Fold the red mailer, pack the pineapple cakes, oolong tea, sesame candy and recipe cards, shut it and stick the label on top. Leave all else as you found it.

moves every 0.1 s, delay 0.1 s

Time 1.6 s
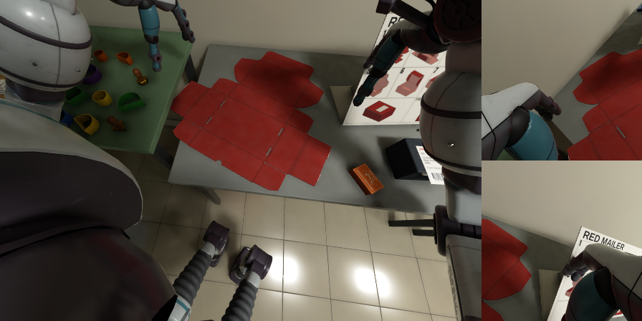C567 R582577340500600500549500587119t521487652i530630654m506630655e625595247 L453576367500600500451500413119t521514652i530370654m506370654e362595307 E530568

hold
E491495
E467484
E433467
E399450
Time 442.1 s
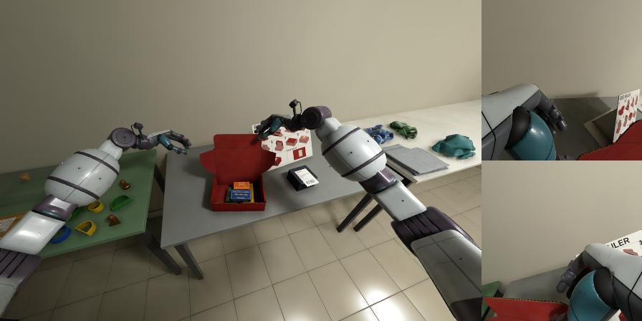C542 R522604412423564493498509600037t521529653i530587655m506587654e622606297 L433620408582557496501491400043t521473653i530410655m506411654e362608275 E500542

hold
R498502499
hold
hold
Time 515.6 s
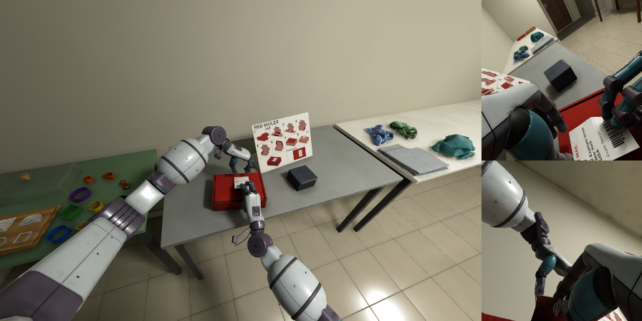C542 R504654373472524593516406530000t521551652i530566654m506568654e586658226 L501651399501600499403501477036t521470653i530414655m506414654e408615310 E500542

R500503498499500499500 L500505495
R500503499499500499500e503500500 L500505496
R500502500499500500500 L500504498
hold
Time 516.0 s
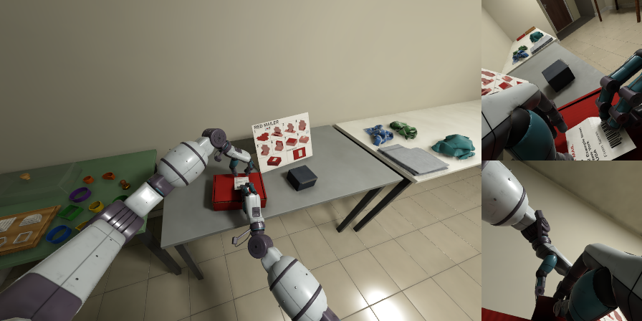C542 R504655372472527592515406531000t521551652i530566654m506568654e586658225 L501653398501600499403501478036t521470653i530414655m506414654e407616308 E500542

hold
hold
hold
hold
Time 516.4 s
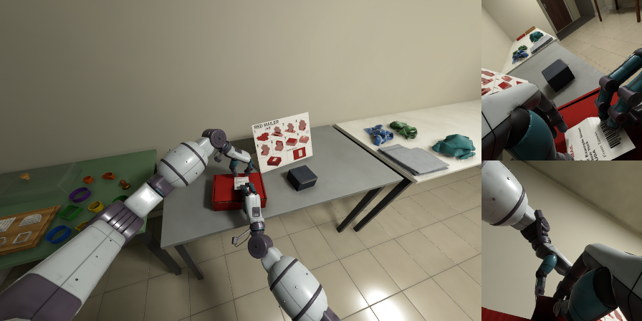C542 R504655372472527592515406532000t521551652i530566654m506568654e586658225 L501653397501600499403501477036t521470653i530414655m506414654e407616308 E500542

L500502500
L499505500
L499509500
L499511500
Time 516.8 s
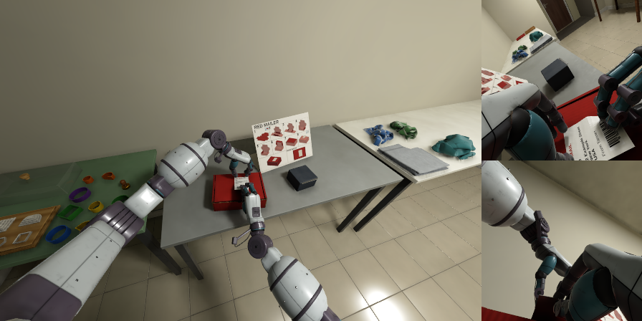C542 R504655372472527592515406532000t521551652i530566654m506568654e586658225 L501655397501600499403501477036t521470653i530414655m506414654e407617308 E500542

L500511500
L500509500501500500500
L500508500
L500507500
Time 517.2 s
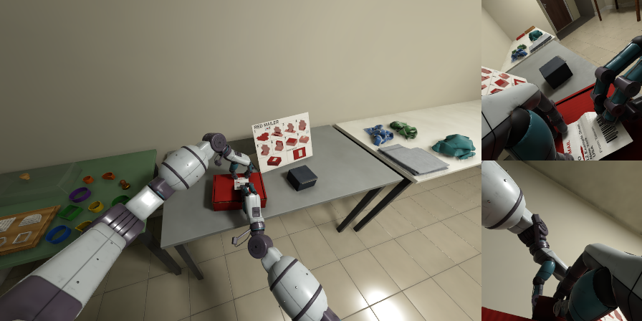C542 R504655373472527592515406532000t521551652i530566654m506568654e586658225 L501658398501600500403501478036t522470653i530415655m506414654e408618307 E500542

Lt500499500
R500500500t502507498i500495499m500497499 L500506500i500499500
Rt502508497i500494498m500497498 L499505500
L499504500i500499499
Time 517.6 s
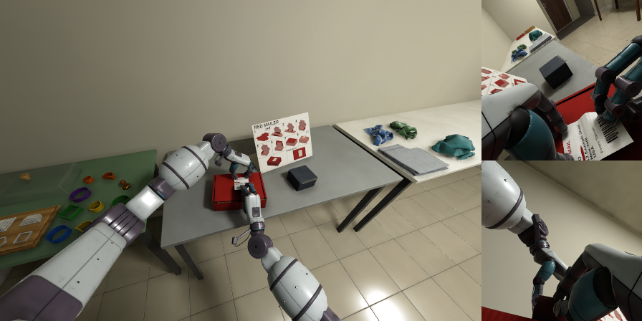C542 R504655373472527592515406532000t521551652i530566655m506567654e586658225 L501658398501600500403501478036t521471653i530415655m506414654e408618307 E500542

Rt501505499i500496499m500498499
Rt501506498i500496498 L500503500i499499500
Rt501505499i500496499 L500502500500500500500
Rt501505498 Lt499499500i500500501
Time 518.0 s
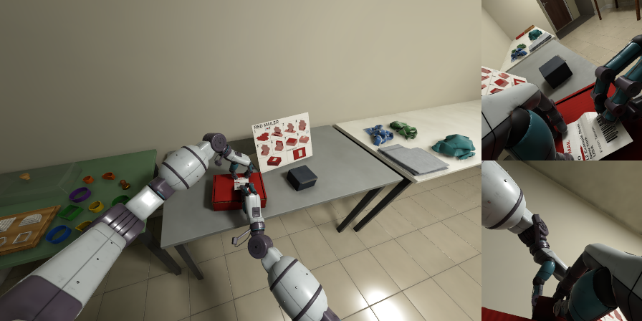C542 R504655372472527592515406532000t522551652i530566654m506567654e586658225 L501658397500600499403500477036t521470653i530414654m506414654e408617307 E500542

hold
hold
hold
Rt501504499i500497499
Rt500501500i500499500m500499500
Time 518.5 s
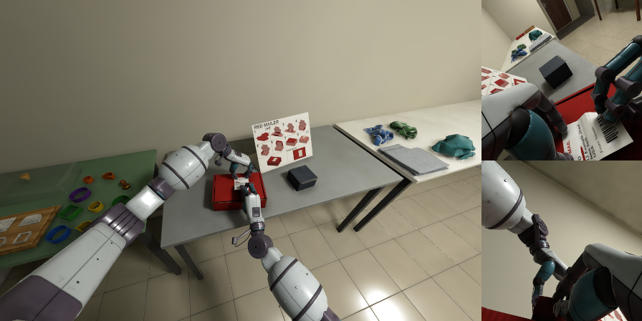C542 R504655372472527592515406532000t522550652i530566655m506567654e586658225 L501658397501600499403501477035t521469653i530414655m506414654e408618307 E500542

Rt500499500i500501500m500501500 L500503500
hold
Rt500499500i500502500m500502500 Lt500500499
Rt500499500m500502500 L500504500
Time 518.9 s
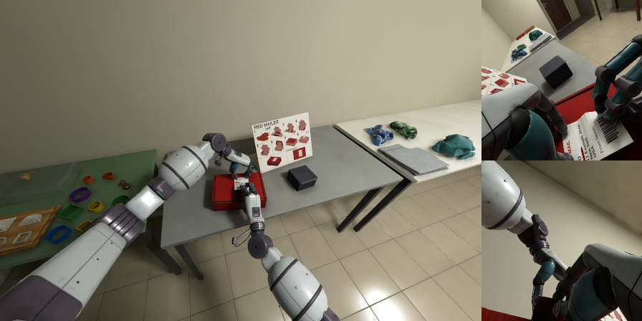C542 R504655372472527592515406532000t521549653i530567655m506568654e586658225 L501658397501600500403501477035t521469653i530415655m506414654e408618307 E500542

Rt500496500i500504500m500504500
Rt500491500i500508500m500506500 Lt500501500
Rt500490500i500507500 Li500499500
Rt501490501 Lt500500501
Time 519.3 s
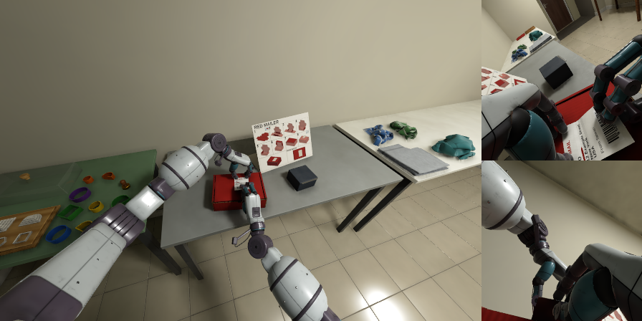C542 R504655372472527592515406532009t521544652i530572655m506573654e586658225 L501658398501600500403501477035t521469652i530415655m506414654e408618307 E500542

Rt501492501
Rt501493501m500501500 Lt500500501i500498500
Rt501493501
R500502500
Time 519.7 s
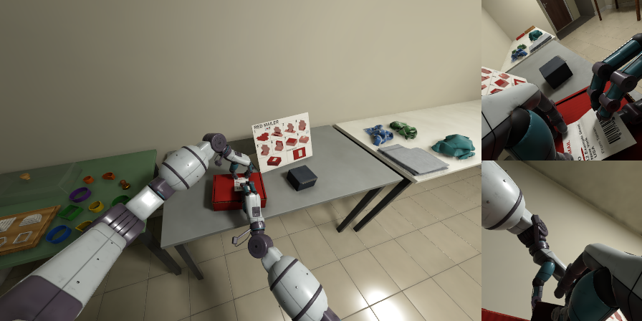C542 R504655373472527592515406532014t521540652i530575655m506575654e586658225 L501658398501600500403501477034t521469653i530415654m506414654e408618307 E500542

Lt500502500
Rt501494502
R499502499t500494502 Lt501502500
R499501498
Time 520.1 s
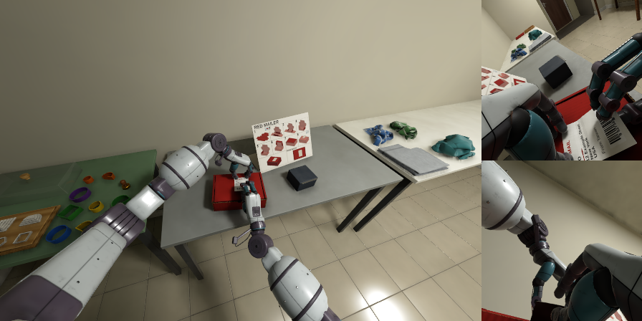C542 R504654373472527592515407532016t522539653i530575655m506575654e586658225 L501658398500600499403500478035t521469653i530414654m506414654e408618307 E500542

R499500497 L499503500
R499500496
R499500493t501497500
R499500490t501498500 Lt501502501i500499501
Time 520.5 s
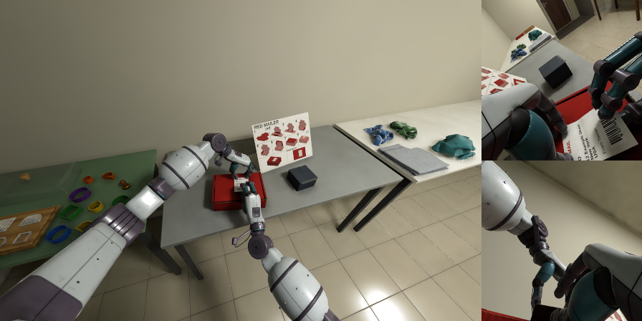C542 R504654371472527592515406532019t521537654i530575655m506575654e586658223 L501658397501600499403500478035t522469653i530414654m506414654e408618307 E500542

R500499488t501499500
R501500487t501500500 Lt498502500
R502501486t500502500
R502501485 Lt497501500i500501500
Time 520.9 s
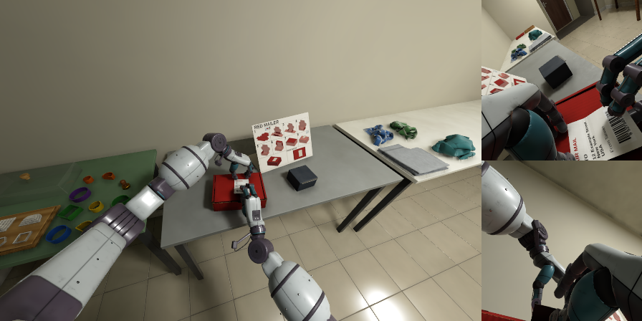C542 R504654368472527592515406532020t522536654i530575655m506575654e587658221 L501658397500600499403500477036t524470654i530413655m506414654e408618307 E500542

R502500485t499503499
R501501486 Lt499499500
R501500487t500502499 Li500501499
R501500487t500502499
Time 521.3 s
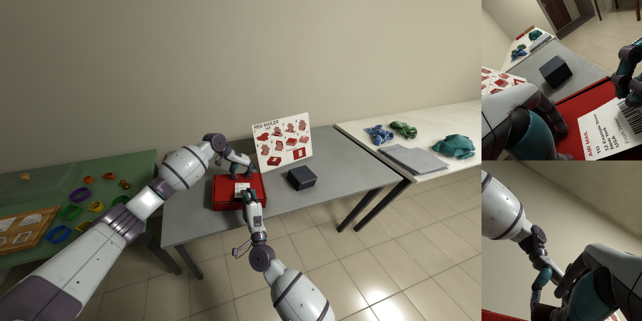C542 R505654361472527592515406532016t522539653i530575655m506575654e588658215 L501658397501600499403501477037t522471653i530414655m506414654e408618307 E500542

R501500488 L500504500t499498500
R500500491t499501500e505497495
R500500494
hold
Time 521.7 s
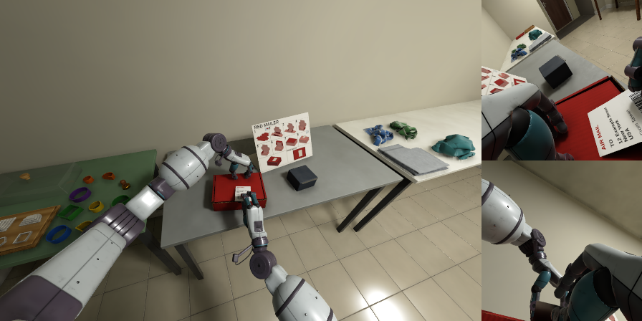C542 R505654357472527592515406532015t522541653i530575655m506575654e590657212 L501658398500600500403500477036t522471653i530415654m506414654e408618307 E500542

hold
hold
R500500500i500498500 L500503501t499498499
Rt500503500i500495500m500496500 L500501501
Rt500504500i500494499 L500498501
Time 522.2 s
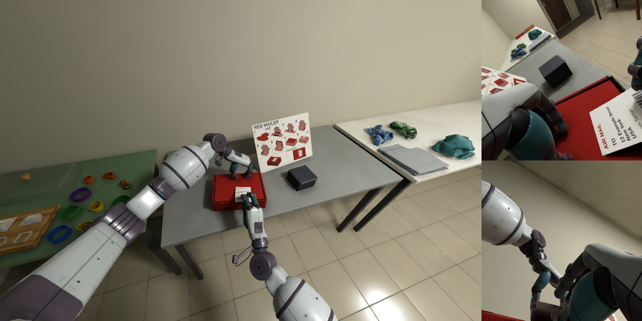C542 R505654356472527592515406532014t521541653i530575655m506575654e591657211 L501659398500600499403500477035t522470653i530415654m506414654e408618308 E500542

Rt500504500i500494499m500495500 L500496501t499499500m500499501
Rt500504500i500495500m500495500 L500494500t500501501
Rt500504500m500495500 L499494500
Rt500504500i500496500m500495500 L499494501t501501500
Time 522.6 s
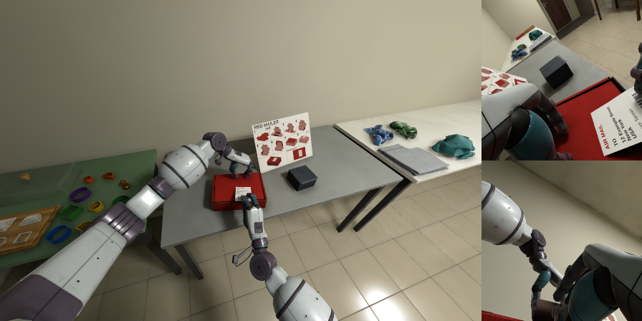C542 R505654356472527592515406532004t521545653i530568654m506570654e591657211 L501657398500600500403500477034t521469653i530415654m506414655e408617307 E500542

Rt500504500m500496500 L500493502m500501500
Rt500499500i499499500m501500500 L500493502
Rt501504498i499497498m500500499 L500493503
Rt501509497i499494498m500498499 L500493503500501500500
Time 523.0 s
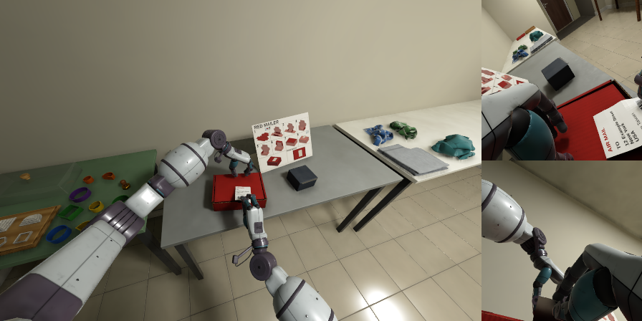C542 R505654356472527592515406532000t521547653i530566655m506566655e591657211 L501654398501600500403500477035t521470653i530415654m506414655e408616308 E500542

Rt501512496i500493497m500497498 L500492502
Rt501511497 L500492502
Rm501496498 L500493502
L500495501
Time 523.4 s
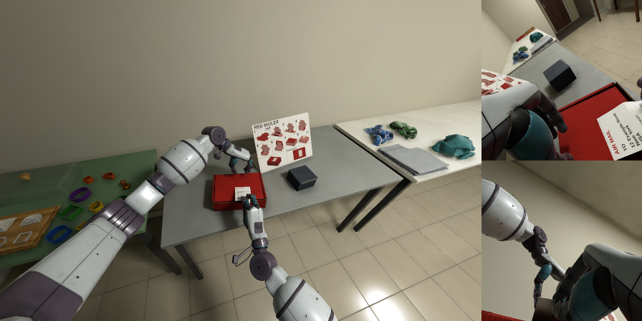C542 R505654356472527592515406532000t522549653i530565654m506566654e591657211 L501651399501600500402500478035t521470653i530415654m506414655e408614310 E500542

hold
L500500500
hold
hold
R501496502501499500500 L500499501
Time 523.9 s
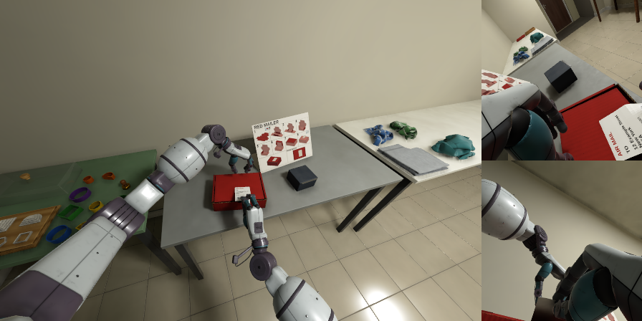C542 R505654356472527592515406532000t522549653i530564654m506566654e591657211 L501650400501600500402500478035t521470653i530415654m506414655e408614310 E500542

R501492503502499500500 L501499502
R501490504503499500500 L501498503
R501491503503499500500 L501500503
R501491505503499500500 L500499503
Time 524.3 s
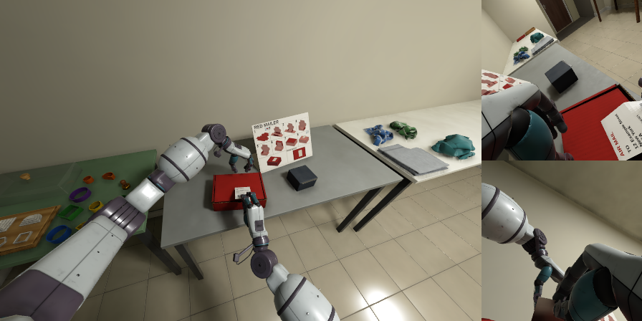C542 R505651357471524593515405529000t522549653i530564654m506566654e592656213 L501649401501600500402500478035t521470653i530415654m506414655e409614311 E500542

R500491507503499501500 L500499502
R499493510
R499495512501499500500 L500500501
R499496513
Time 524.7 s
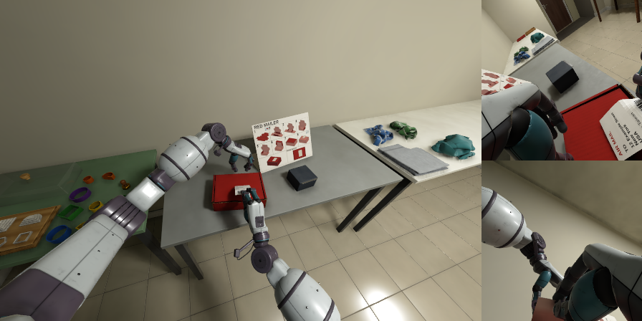C542 R505647361469521593515405526000t522549653i530564654m506566654e593656218 L501649401501600500402500478035t521470653i530415654m506414655e409613311 E500542

R499495514 L500500501
R499497514
R499498514
R499501515
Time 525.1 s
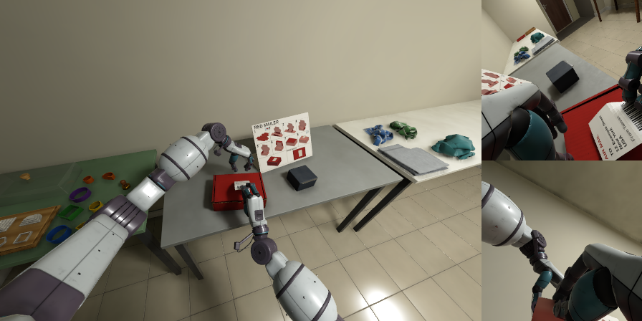C542 R505646366469520593515405526000t522549653i530564654m506566654e591657221 L501648402501600500402500478035t521470653i530415654m506414655e409613312 E500542

R499502515e498501514
R500503514 L500501499
R500504513
R499505510
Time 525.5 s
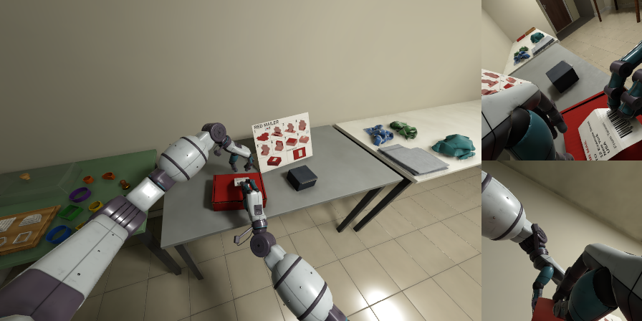C542 R505647372469521593515405526000t522549653i530564654m506566654e590657226 L501649401501600500402500478035t521470653i530415654m506414655e409613311 E500542

R499505507
R500506504
R501505502
R501505501 L500500499
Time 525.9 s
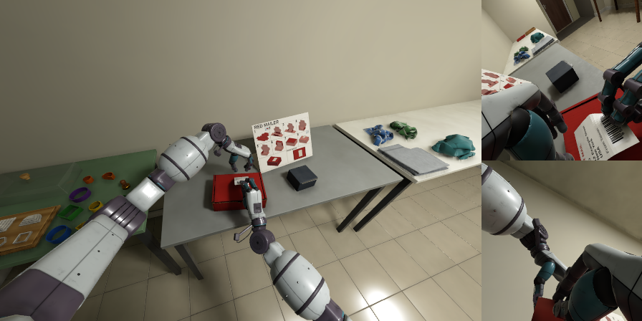C542 R504649374469520593515405526000t522549653i530564654m506566654e590657230 L501649401501600500402500478035t521470653i530415654m506414655e409613311 E500542

R500505500499500500500 L500501498
R500506498 L500501497
R500506497498500500500 L500502496
R500505497 L500501495
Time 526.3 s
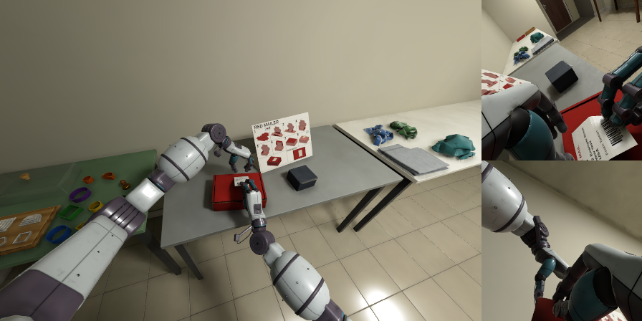C542 R504651374469521593515405527000t522549653i530564654m506566654e590657229 L501649400501600500402500478035t521470653i530415654m506414655e409613311 E500542

R500504497498501500500 L500502494
R500504497 L500502495
R500504497498500500500 L500503495
R500504498 L500503495
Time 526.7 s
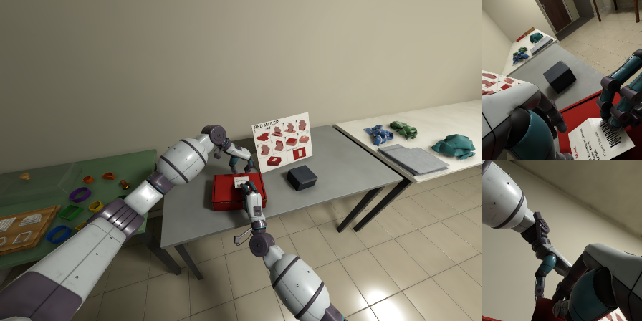C542 R505653373469524592515406530000t522549653i530564654m506566654e589658227 L501650398501600500402501478035t521470653i530415654m506414655e408615309 E500542

R500504498 L500504494
R500503498499500499500 L500505494
R500503499498500499500 L500505495
R500503499 L500505495
